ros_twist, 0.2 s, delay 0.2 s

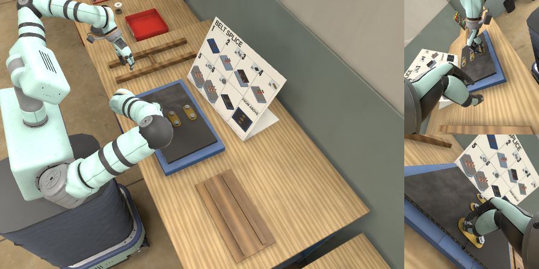R 445 15 909, 2 0 -100, 100 5 2, 0, tips 11 31 104, 18 47 106, 5 38 53. L 427 247 1000, 0 -1 -100, -43 90 -1, 17, tips 13 -19 104, 13 -60 105, 5 -37 62. Base. Camera 287 -716 1887, 25 50 -83, 90 -44 0

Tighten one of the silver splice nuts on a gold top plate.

right_twist: {linear: {x: 0.000, y: 0.000, z: 0.000}, angular: {x: 0.00, y: 0.00, z: 0.00}}
right_gripper: {position: 0.000}
right_thumb: {thumb_x: 0.001, thumb_y: -0.018, thumb_z: 0.008}
right_index: {index_x: 0.004, index_y: 0.011, index_z: 0.007}
right_middle: {middle_x: 0.000, middle_y: 0.000, middle_z: 0.000}
left_twist: {linear: {x: 0.000, y: 0.000, z: 0.000}, angular: {x: 0.00, y: 0.00, z: 0.00}}
left_gripper: {position: 0.017}
left_thumb: {thumb_x: 0.000, thumb_y: 0.000, thumb_z: 0.000}
left_index: {index_x: 0.000, index_y: 0.000, index_z: 0.000}
left_middle: {middle_x: 0.000, middle_y: 0.000, middle_z: 0.000}
cmd_vel: {linear: {x: 0.000, y: 0.000}, angular: {z: 0.00}}
